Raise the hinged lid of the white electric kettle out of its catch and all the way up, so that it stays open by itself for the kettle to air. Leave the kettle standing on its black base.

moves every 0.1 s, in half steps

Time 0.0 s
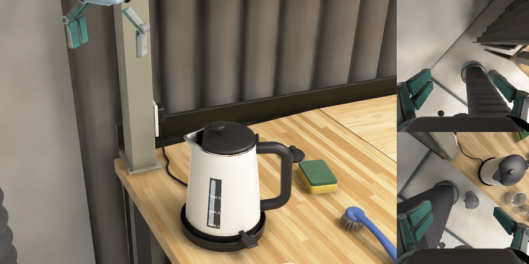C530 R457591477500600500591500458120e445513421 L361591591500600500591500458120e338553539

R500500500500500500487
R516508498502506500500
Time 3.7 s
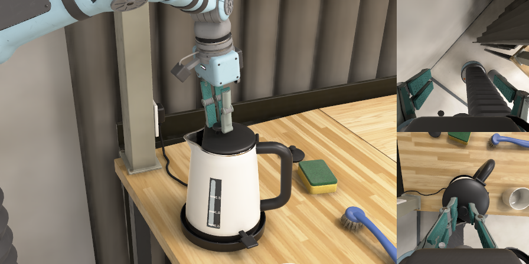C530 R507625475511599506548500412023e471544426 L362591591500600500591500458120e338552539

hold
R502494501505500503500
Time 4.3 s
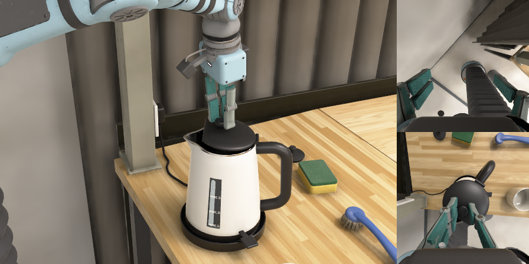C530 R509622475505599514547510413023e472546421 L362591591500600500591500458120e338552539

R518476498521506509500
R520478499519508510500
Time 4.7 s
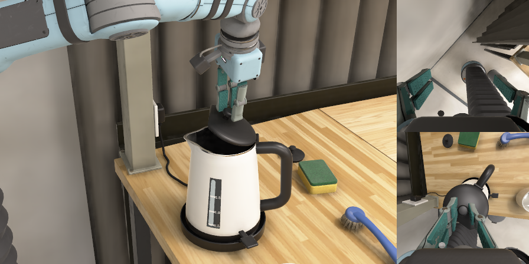C530 R513617474498596529541528413023e472551416 L362591591500600500591500458120e338552539

R527482500519512510500
R526484498516514508500
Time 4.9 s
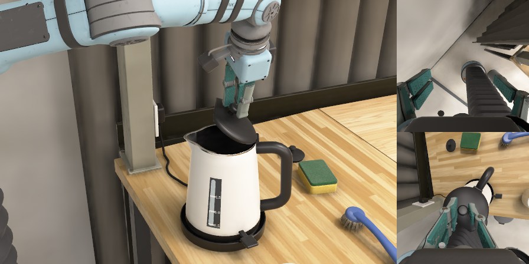C530 R516615474494593537536536414023e473552415 L362591591500600500591500458120e338552539

R526486498516516506500
R528488497514518507500
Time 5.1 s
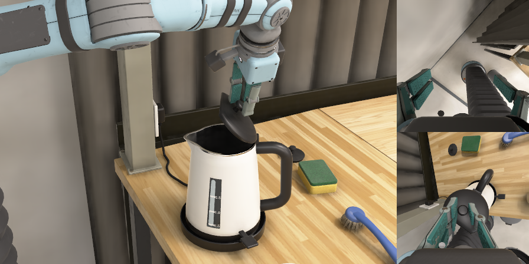C530 R519614473494590543529543414023e473554415 L362591591500600500591500458120e338552539

R528490497514520507500
R531492499512522507500
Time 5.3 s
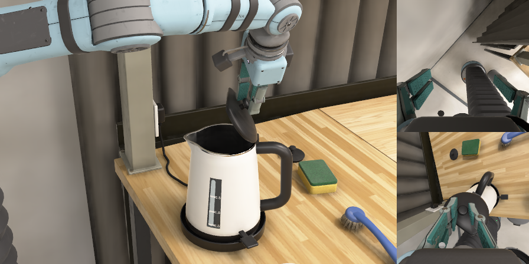C530 R522613472494588548522548415023e473555415 L362591591500600500591500458120e337552539

R531496499510522506500
R528498497507522504500
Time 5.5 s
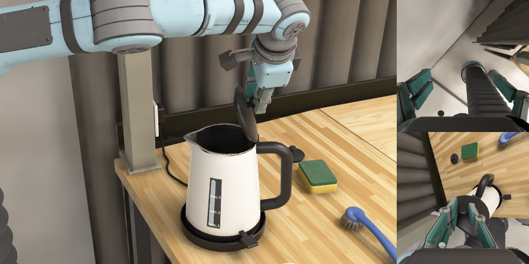C530 R525612472495585552513552416023e474555416 L362591591500600500591500458120e337552539

R528500497505522505500
R523500501503516503500
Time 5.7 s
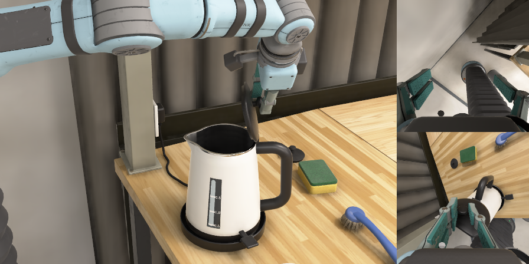C530 R528612471497584554505554416023e474556417 L361591591500600500591500458120e337552539

R517502502502510501500
hold
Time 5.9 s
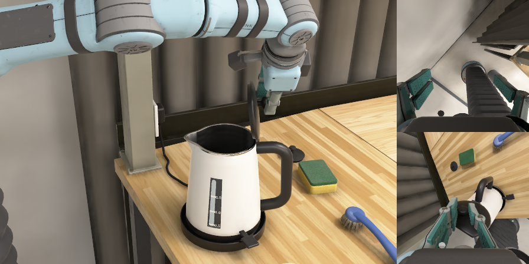C530 R529612471498583555501555417023e475556419 L362591591500600500591500458120e338552539

R503500503500502500500
hold
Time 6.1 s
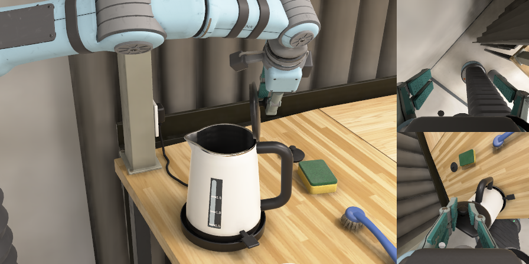C530 R530612471498583555500555417023e475556419 L362591591500600500591500458120e338552539

hold
R500500502500502500521
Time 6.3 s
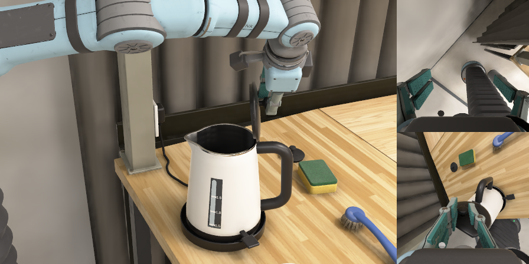C530 R530612471498583555500555417023e475556420 L362591591500600500591500458120e338552539

hold
hold
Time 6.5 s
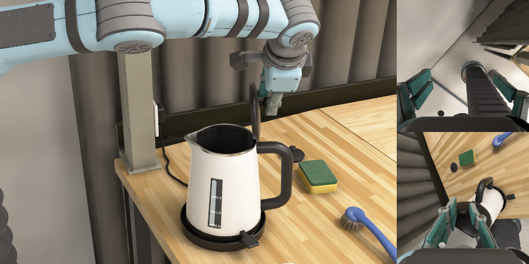C530 R530612471498583555500555417033e475556419 L362591591500600500591500458120e337552539

hold
R500498500500500498506
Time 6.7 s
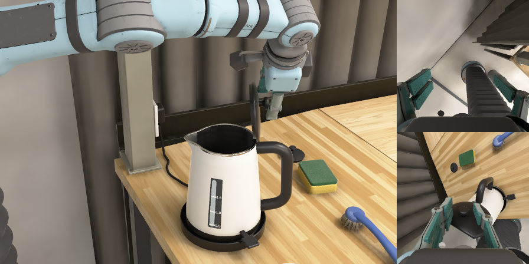C530 R530612472499583555500555417044e475556419 L362591591500600500591500458120e337552539

R504486493
R510472483500500498513
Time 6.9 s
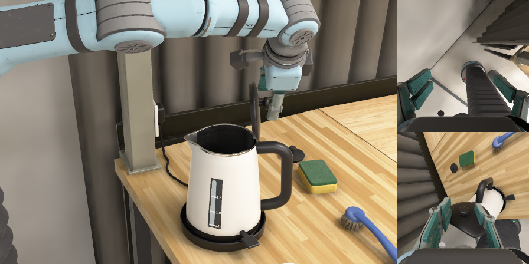C530 R530611471499583555500555417051e474556419 L362591591500600500591500458120e337552539

R519460477500500492500
R529452475499500486511
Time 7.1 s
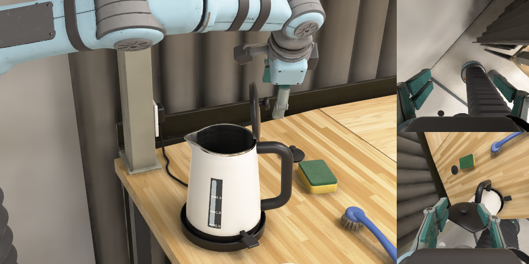C530 R532607468501583555502555417064e474555419 L362591591500600500591500458120e338552539

R534448478498500482500
R537446481497500480500
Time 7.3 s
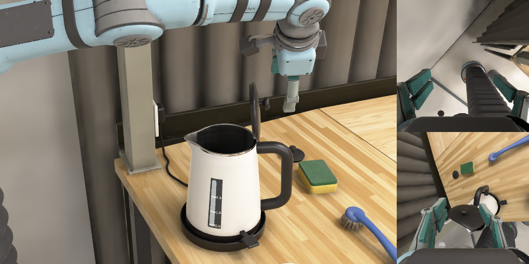C530 R536601466507583555505555416070e474553419 L362591591500600500591500458120e338552539

R532456488498500482500
R525466494498500484500
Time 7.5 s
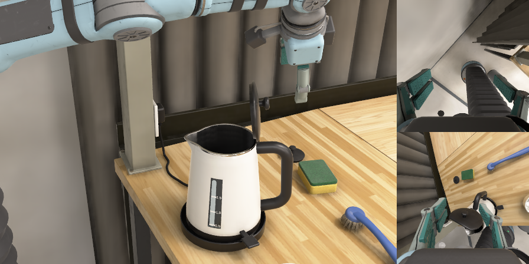C530 R540596464512583554509554416070e474552421 L362591591500600500591500458120e338552539

R516480496
R506494499499500496500
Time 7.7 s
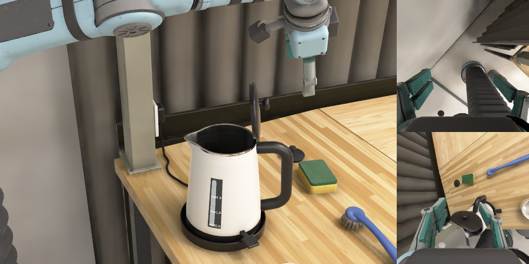C530 R541594464516583554511553416070e474551422 L362591591500600500591500458120e338552539

hold
hold
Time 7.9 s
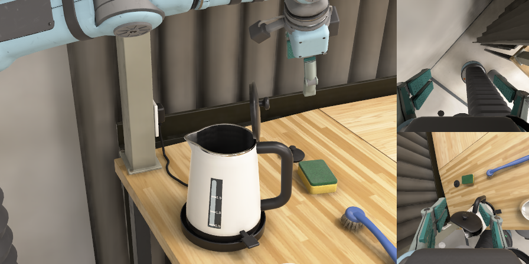C530 R542594464516583554511553416070e474551422 L362591591500600500591500458120e337552539

hold
hold
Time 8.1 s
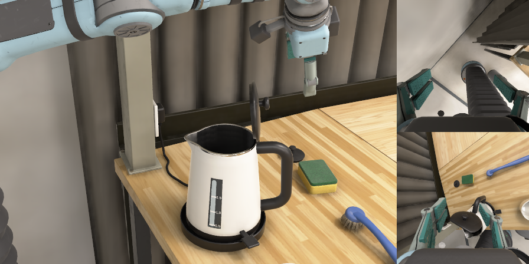C530 R542594464516583554511553416070e474551422 L362591591500600500591500458120e337552539

hold
hold
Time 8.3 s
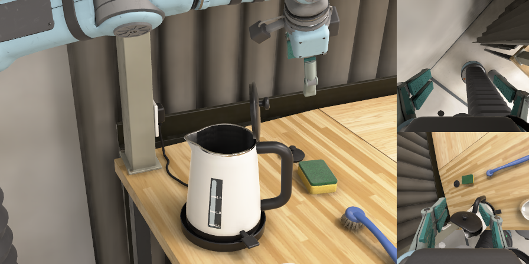C530 R542594464516583554511553416070e474551422 L362591591500600500591500458120e338552539

hold
hold
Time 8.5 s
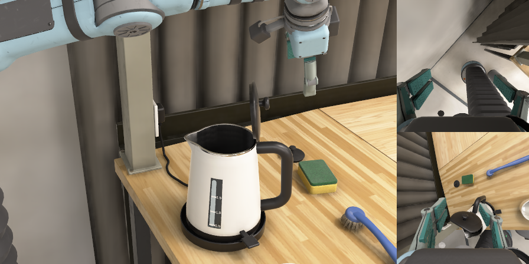C530 R542594464516583554511553416070e474551422 L362591591500600500591500458120e338552539

done
